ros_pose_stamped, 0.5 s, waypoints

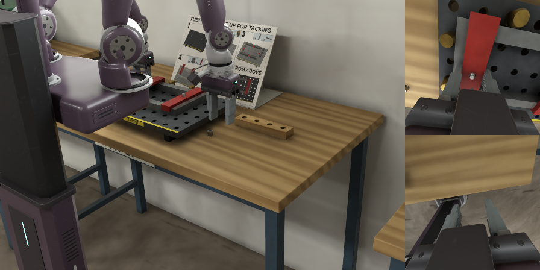R 241 -346 1032, -1 1 -100, 0 -100 -1, 48. L 468 197 948, 0 0 -100, -1 -100 0, 40. Base. Camera -758 -1143 1603, 68 59 -44, 63 -77 -5
right_pose: {position: {x: 0.2409, y: -0.3464, z: 1.0322}, orientation: {x: -1.000, y: 0.002, z: 0.005, w: 0.004}}
right_gripper: {position: 0.0476}
left_pose: {position: {x: 0.4682, y: 0.1975, z: 0.9483}, orientation: {x: -1.000, y: 0.004, z: -0.001, w: 0.002}}
left_gripper: {position: 0.0397}
base: {forward: 0.0000, left: 0.0000, turn_left: 0.000}

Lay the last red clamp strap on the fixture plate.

right_pose: {position: {x: 0.2406, y: -0.3472, z: 1.0320}, orientation: {x: -1.000, y: 0.002, z: 0.004, w: 0.004}}
left_pose: {position: {x: 0.4683, y: 0.1974, z: 0.9430}, orientation: {x: -1.000, y: 0.006, z: -0.002, w: 0.000}}
left_gripper: {position: 0.0295}
base: {forward: 0.0000, left: -0.0001, turn_left: 0.000}
